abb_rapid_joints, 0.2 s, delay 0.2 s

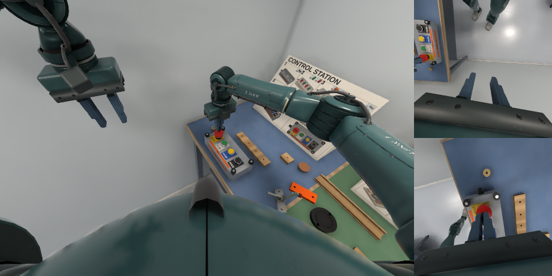R joints 75 12 -83 66 -105 88 24, 544 -48 981, 0 0 -100, 48 -88 0, 5. L joints -28 136 40 121 -54 73 -108, 362 216 1194, 0 0 -100, -34 94 0, 33. Torso joints 508. Base. Head 0 50. Camera 106 0 1431, 64 0 -77, 0 -100 0
T_ROB_R: MoveAbsJ [75.1,12.3,-82.6,65.9,-105.2,87.6,24.4], vmax, fine, tool0;
T_ROB_R: g_MoveTo 4.7;
T_ROB_L: MoveAbsJ [-28.3,136.0,40.3,121.0,-53.9,73.0,-107.6], vmax, fine, tool0;
T_ROB_L: g_MoveTo 33.5;
Set_torso [507.9];
Set_base [0.0,0.0,0.0];
Set_head [0.0,50.1];

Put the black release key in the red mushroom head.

T_ROB_R: MoveAbsJ [75.0,12.6,-82.7,66.1,-105.2,87.5,23.7], vmax, fine, tool0;
T_ROB_R: g_MoveTo 0.0;
Set_head [-0.1,50.0];
